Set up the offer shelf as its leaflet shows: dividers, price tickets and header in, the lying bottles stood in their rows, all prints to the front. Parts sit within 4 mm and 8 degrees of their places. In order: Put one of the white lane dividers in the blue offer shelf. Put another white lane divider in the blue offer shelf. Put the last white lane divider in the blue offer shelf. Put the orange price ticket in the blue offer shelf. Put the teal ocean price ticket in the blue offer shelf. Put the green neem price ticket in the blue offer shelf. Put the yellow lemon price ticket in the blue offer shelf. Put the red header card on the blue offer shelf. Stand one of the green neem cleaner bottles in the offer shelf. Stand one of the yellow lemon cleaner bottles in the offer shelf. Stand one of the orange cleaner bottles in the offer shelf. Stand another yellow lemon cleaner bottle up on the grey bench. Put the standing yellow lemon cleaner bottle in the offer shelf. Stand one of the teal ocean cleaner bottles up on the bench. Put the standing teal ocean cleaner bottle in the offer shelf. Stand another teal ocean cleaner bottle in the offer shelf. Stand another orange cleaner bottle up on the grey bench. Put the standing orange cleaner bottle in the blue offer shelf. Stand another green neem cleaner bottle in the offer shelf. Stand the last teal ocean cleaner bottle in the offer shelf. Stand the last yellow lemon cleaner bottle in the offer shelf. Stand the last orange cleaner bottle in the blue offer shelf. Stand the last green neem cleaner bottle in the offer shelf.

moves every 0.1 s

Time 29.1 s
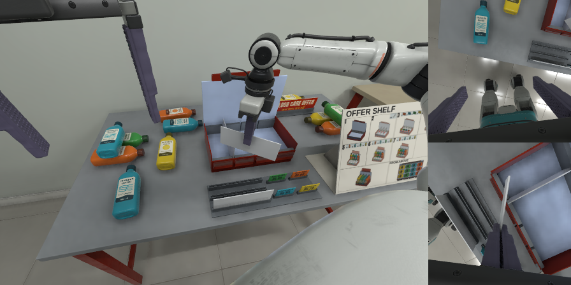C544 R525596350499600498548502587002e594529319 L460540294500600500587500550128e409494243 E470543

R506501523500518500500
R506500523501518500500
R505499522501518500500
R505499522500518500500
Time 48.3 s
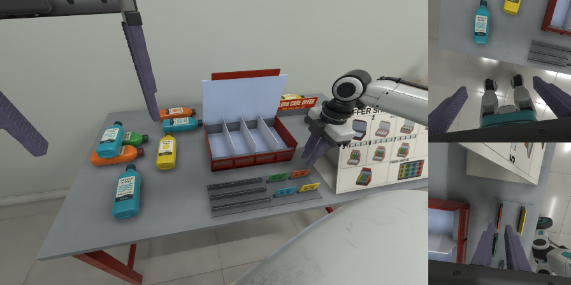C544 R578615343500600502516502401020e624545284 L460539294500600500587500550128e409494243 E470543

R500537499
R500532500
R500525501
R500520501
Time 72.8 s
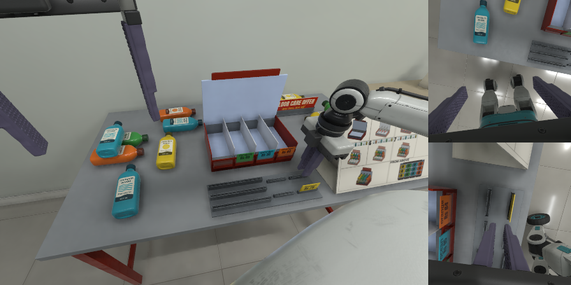C544 R573615332499600502517503402016e626548278 L460539294500600500587500550128e409494243 E470543

R526516489
R518523492
R509525496e501503493
R503523499
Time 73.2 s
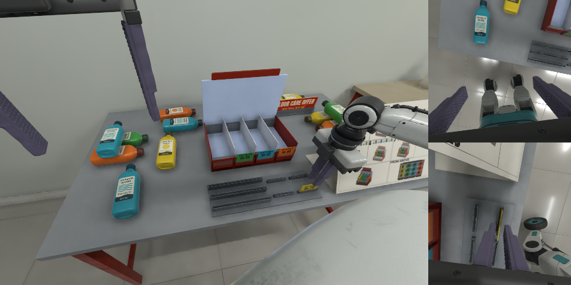C544 R581624329499600502517502402016e628550270 L460539294500600500587500550128e409494243 E470543

R500519501
R500516500
R500511500
R500506500
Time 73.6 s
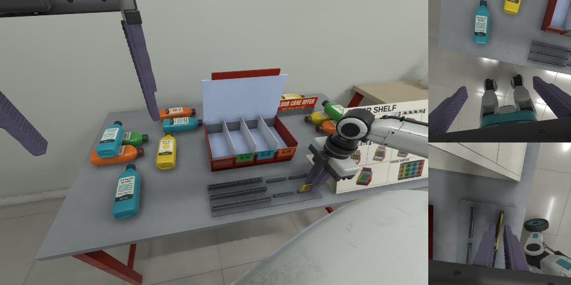C544 R581631329500600502517502401016e627549271 L460539294500600500587500550128e409494243 E470543

hold
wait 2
R500500500500500500484
hold
hold
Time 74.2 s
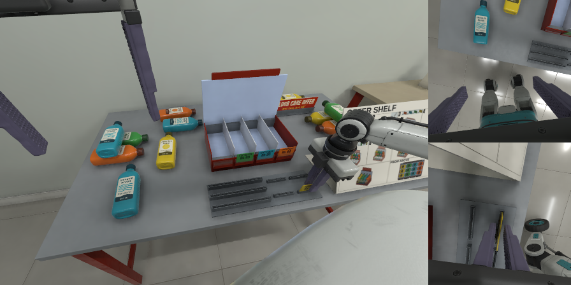C544 R581631329500600502517502401013e627549271 L460539294500600500587500550128e409494243 E470543

hold
hold
hold
R500499500
R500496500
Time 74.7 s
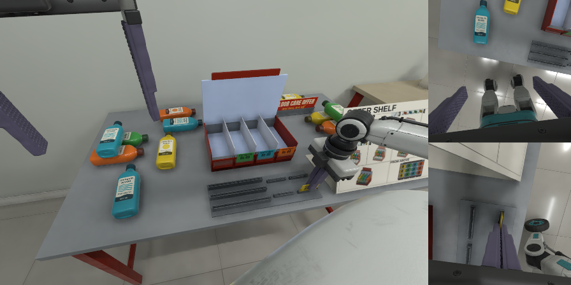C544 R581631329500600502517502402001e627549271 L460539294500600500587500550128e409494243 E470543

R499491500
R499485500
R500478500e500504497
R500472500
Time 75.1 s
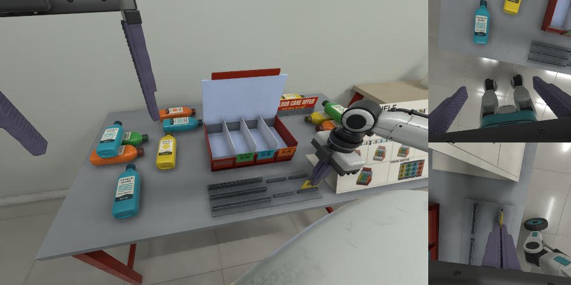C544 R581623329499600502517502401001e628550270 L460539294500600500587500550128e409494243 E470543

R495470501
R487472503
R477479505
R468490506
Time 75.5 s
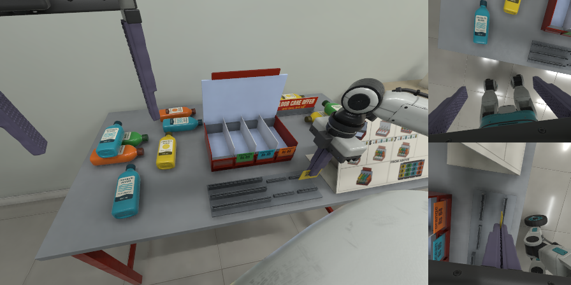C544 R574612331500600502517502401001e627548275 L460539294500600500587500550128e409494243 E470543

R463497507
R462500507
R462501507
R462501506
